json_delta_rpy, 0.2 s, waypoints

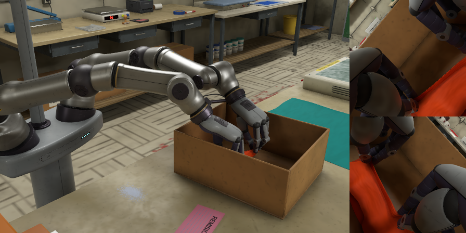R 777 -20 52, 8 -1 -100, 96 26 7, 0, tips 16 44 138, 23 59 139, 5 56 138, -11 28 71. L 814 102 50, 22 5 -97, -90 39 -18, 0, tips 17 -44 137, 23 -58 138, 6 -55 137, -11 -28 71. Camera 1109 -880 608, -46 78 -42, 86 51 0

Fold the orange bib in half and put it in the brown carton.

{"right": {"position": {"x": 13.5, "y": -3.3, "z": -13.3}, "rotation": {"roll": -0.7, "pitch": -2.3, "yaw": 0.0}, "thumb": {"thumb_x": 4.5, "thumb_y": 32.2, "thumb_z": -13.8}, "index": {"index_x": -2.0, "index_y": -18.7, "index_z": -7.9}, "middle": {"middle_x": 0.0, "middle_y": -14.1, "middle_z": -8.3}, "ring": {"ring_x": 0.2, "ring_y": -0.6, "ring_z": 0.9}}, "left": {"position": {"x": 13.5, "y": -3.7, "z": -13.2}, "rotation": {"roll": -0.7, "pitch": -2.7, "yaw": 0.0}, "thumb": {"thumb_x": 2.6, "thumb_y": -28.3, "thumb_z": -12.6}, "index": {"index_x": -1.1, "index_y": 15.4, "index_z": -6.8}, "middle": {"middle_x": 0.0, "middle_y": 11.0, "middle_z": -6.4}, "ring": {"ring_x": 0.2, "ring_y": 0.3, "ring_z": 0.4}}}
